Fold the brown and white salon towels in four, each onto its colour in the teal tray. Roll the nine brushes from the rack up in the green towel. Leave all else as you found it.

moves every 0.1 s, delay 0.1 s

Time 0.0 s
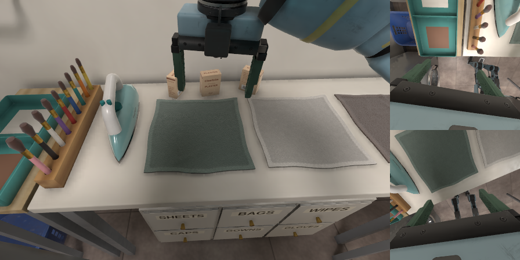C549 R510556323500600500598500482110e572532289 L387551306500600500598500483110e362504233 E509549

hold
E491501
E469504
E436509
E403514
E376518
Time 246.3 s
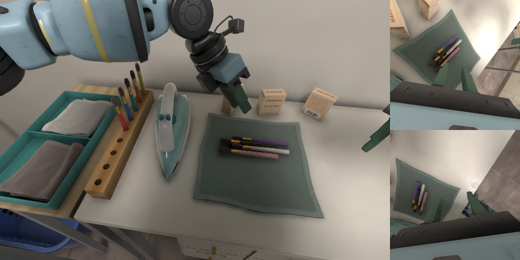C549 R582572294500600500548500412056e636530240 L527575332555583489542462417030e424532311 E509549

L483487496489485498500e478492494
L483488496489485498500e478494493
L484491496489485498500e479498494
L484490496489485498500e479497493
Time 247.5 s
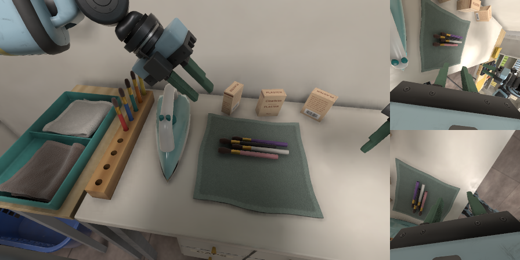C549 R582573294500600500548500413056e636530240 L504562329569573493571431487030e397527301 E509549

L478498503489486498500
L477499504488487497500
L475500505487487497500
L473501505487487497500e480504485
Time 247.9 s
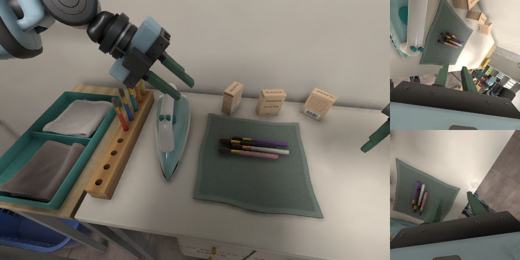C549 R582573294500600500548500412056e636530240 L495562331572569496569429514030e388529296 E509549

L471500506487487497500e479503483
L469500507486487496500e481506484
L468501509486487496500
L468502509487487497500
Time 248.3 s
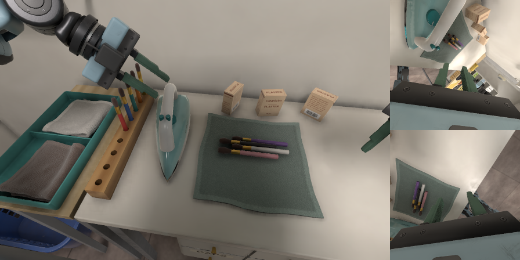C549 R582573294500600500548500412056e636530240 L482561333576565497560432542030e379531289 E509549

L468501508487487497500
L468502508487487497500
L468503508486487497500
L469503507486487497500
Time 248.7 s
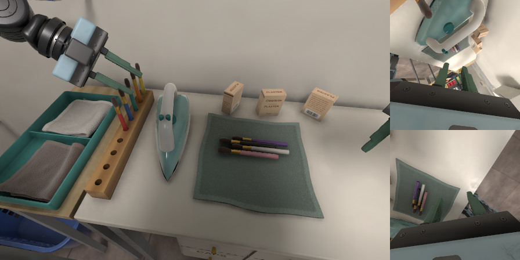C549 R582573294500600500548500412056e636530240 L468562337579561500546440565030e371534282 E509549

L471503507487487497500e488502484
L472503506487487497500
L473504506487488496500
L473508505487490496500
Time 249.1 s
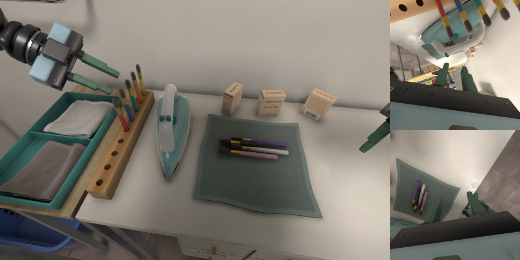C549 R582574294500600501548501412056e636531240 L455564341582557504528453584030e366537275 E509549

L474510505487491495500
L475514504487492495500
L479517503488492495500
L485519502488492496500
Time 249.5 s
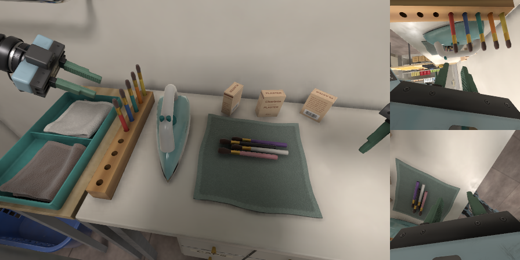C549 R582574294500600500548500412056e636531240 L444569343585553505513470595030e363541271 E509549

L491521502489493496500
L498525501490494497500
L503529501492495498500
L506531501493496498500
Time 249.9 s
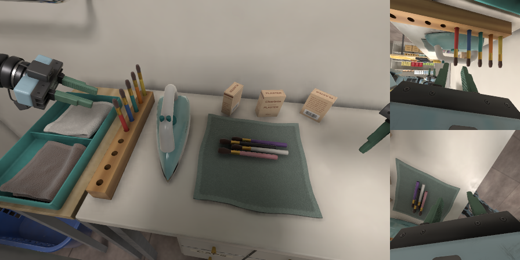C549 R582574294500600500548500412056e636531240 L440578344587549506501486599030e362544270 E509549

L508529501493496498500e504504508
L508525501492496499500e504504507
L508518501494497499500
L508513500
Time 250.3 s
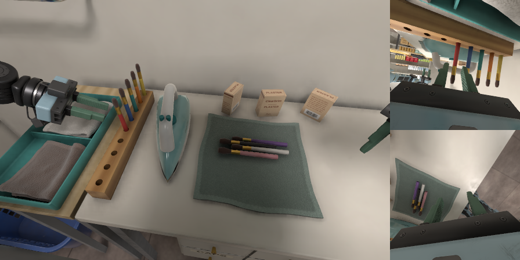C549 R582573294500600500548500412056e636530240 L443590344588547506495497600030e364545272 E509549

L509509500
L509507500e502507503
L510507501e502508503
L511506501e503506504
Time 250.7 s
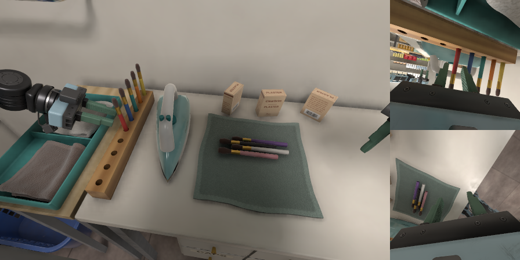C549 R582573294500600500548500412056e636530240 L446594344588547506494500600030e365548274 E509549

L511503501e503504504
L512502501e503504504
L510502500
hold
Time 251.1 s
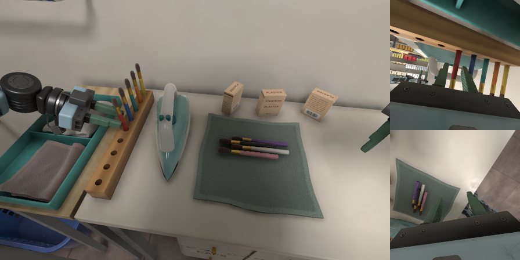C549 R582573294500600500548500412056e636530240 L451596344588547506494500600030e366550276 E509549

L500501500500499500500
hold
hold
L500500500500500500491
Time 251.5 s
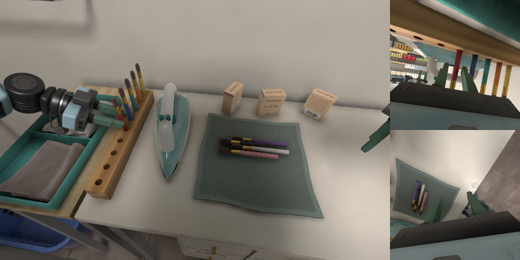C549 R582573294500600500548500412056e636530240 L452596344588547506493500600030e367550276 E509549

hold
hold
hold
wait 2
L500500500500500500492
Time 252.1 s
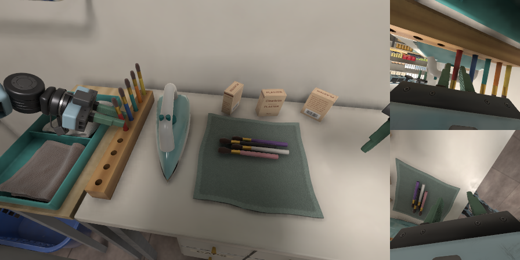C549 R582573294500600500548500412056e636530240 L452596344588547506493500600021e367550276 E509549

hold
hold
hold
L500500500500500500494
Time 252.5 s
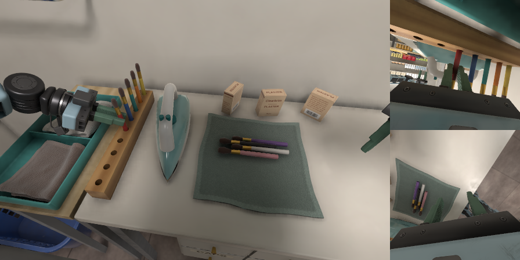C549 R582573294500600500548500412056e636530240 L452596344588547506493500600013e367550276 E509549

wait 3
L500500500500500500496
hold
hold
L500495500
L500490500
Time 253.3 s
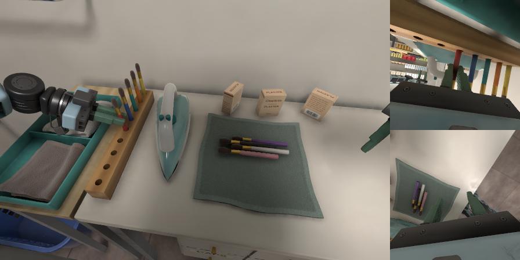C549 R582573294500600500548500412056e636530240 L452596344588547506493500600011e367550276 E509549

L500487500
L501485500
L501483500
L500482501
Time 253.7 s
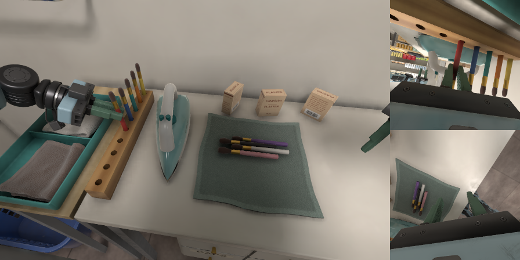C549 R582573294500600500548500412056e636530240 L453590344588547506493500600011e366549276 E509549

L500481501
L501480500501501500500
L503476498505503502500
L507472496508505504500
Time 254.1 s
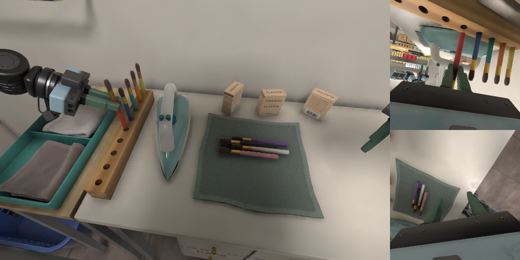C549 R582573294500600500548500412056e636530240 L453582344588547506494498600011e366546275 E509549

L513467495510507504500
L518466493511507504500e504485506
L520471493511507504500
L520479493512507504500
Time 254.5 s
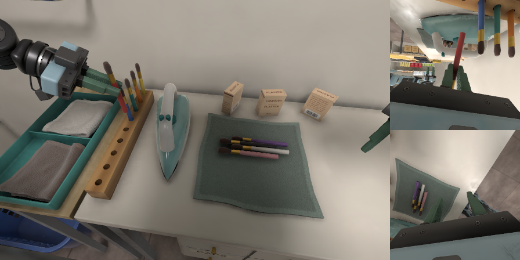C549 R582573294500600500548500412056e636530240 L459568342586551506504483598011e366542276 E509549

L518488494512509504500
L518494494513511503500
L518497494513512503500
L517498494513512503500
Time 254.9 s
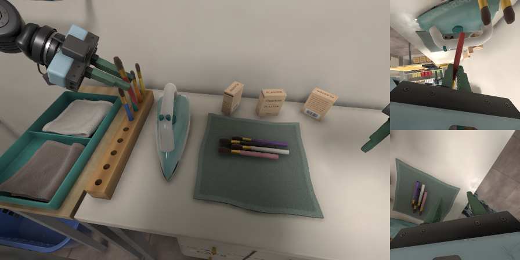C549 R582573294500600500548500412056e636530240 L467563339583555503519465592011e369539279 E509549

L517498494513513503500
L518498494514513503500
L518498494514512503500
L518499494513512503500
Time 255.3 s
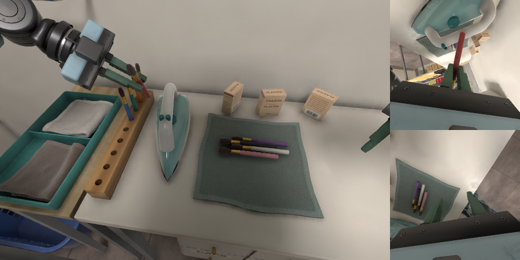C549 R582573294500600500548500412056e636530240 L475562336581559499538449577011e373538284 E509549

L518498495513512503500
L518499495513512503500e510494510
L518500495513512503500e511493510
L518500495513512503500
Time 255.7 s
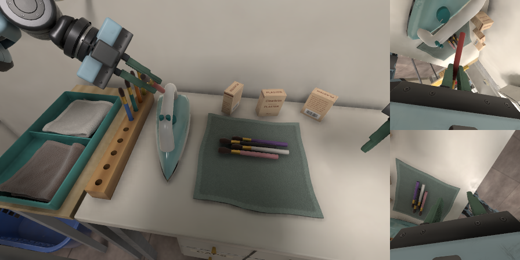C549 R582573294500600500548500412056e636530240 L482562334578563497553437557011e378536289 E509549

L518500496514512503500
L518499496514512503500
L517500496513512503500
L517500496513513503500
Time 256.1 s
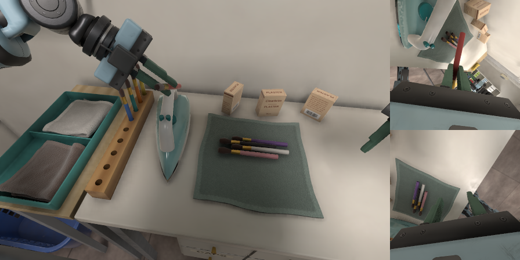C549 R582573294500600500548500412056e636530240 L490562332574567496564430533011e383535294 E509549

L518500497513513503500
L518500497513512503500
L517501497513513502500
L517502497512514502500e516496510
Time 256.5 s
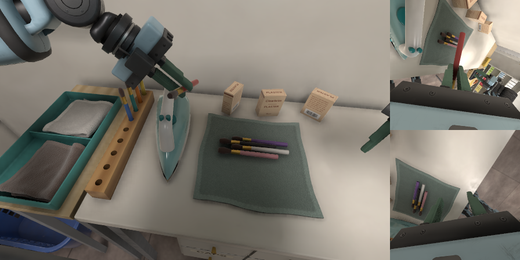C549 R582573294500600500548500412056e636530240 L498562330571571496571430506011e390533298 E509549

L518503498511515502500e518496510
L518503498510515502500
L518506499510515502500
L518506500511515502500
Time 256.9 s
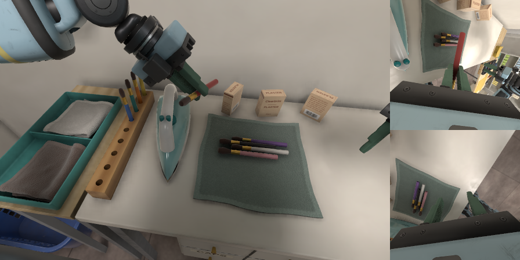C549 R582574294500600500548500412056e636530240 L506564329567574492571433478011e397533303 E509549

L517507501511514502500
L517507501511514502500
L518509501511515502500
L518510502511515502500
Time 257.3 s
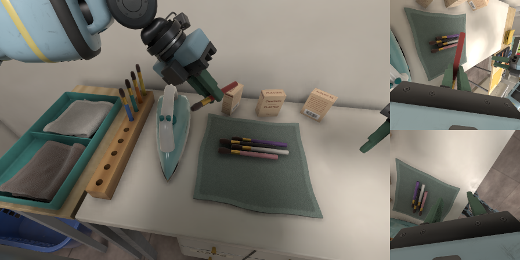C549 R582574294500600500548500412056e636530240 L513567330563577490565441452011e406534307 E509549

L518511503511515502500
L517511504511515502500e521501506
L517512504511515502500e523500506
L517512504511514502500
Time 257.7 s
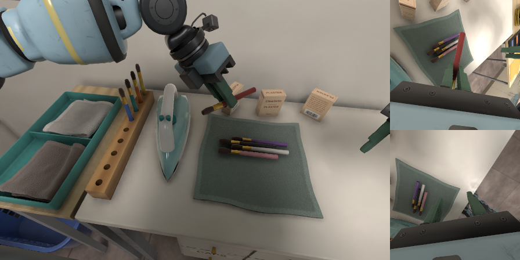C549 R582573294500600500548500413056e636530240 L521571331558581488552452429011e416535310 E509549

L518512504511514502500
L518514505511515502500
L518515505511515502500
L518514506511515502500
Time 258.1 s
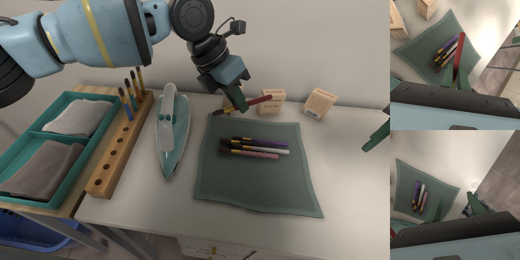C549 R582572294500600500548500412056e636530240 L529577332553584489535467413011e426536312 E509549

L518514506511515502500
L516514506510514502500
L510509503506508501500
hold
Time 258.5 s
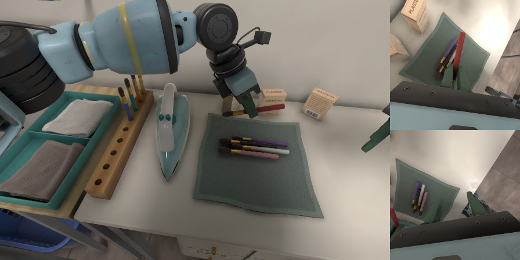C549 R582573294500600500548500412056e636530240 L536583335549587491516481403011e436539312 E509549

hold
L499500500500500500500
hold
L501502501500501500500
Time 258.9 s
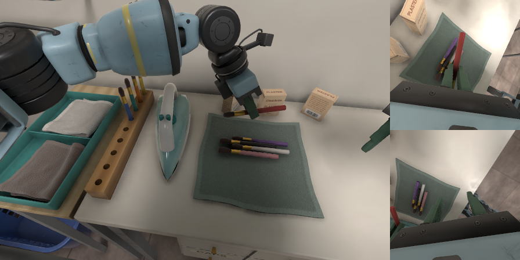C549 R582573294500600500548500413056e636530240 L536583335549587492516482403011e437539312 E509549

L506509502502504500500e508501500
L512517502505508500500
L515521503506510500500
L514522504506511500500
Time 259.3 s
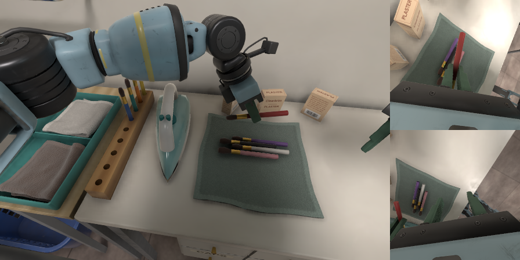C549 R582573294500600500548500412056e636530240 L540588336548587492508486401011e440541312 E509549

L512521504507511500500
L510519503507511500500
L507518502506510500500
L504516501505509500500
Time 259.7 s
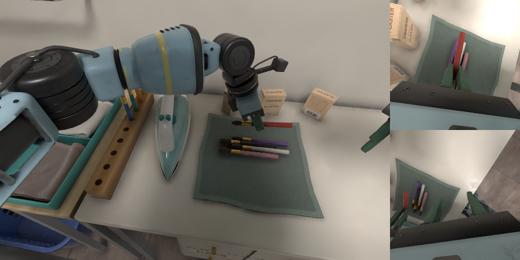C549 R582573294500600500548500412056e636530240 L545597337547588492491496401011e447546312 E509549

L502516500504506500500
L500515501
L500514500e501505499
L500514500e502504499
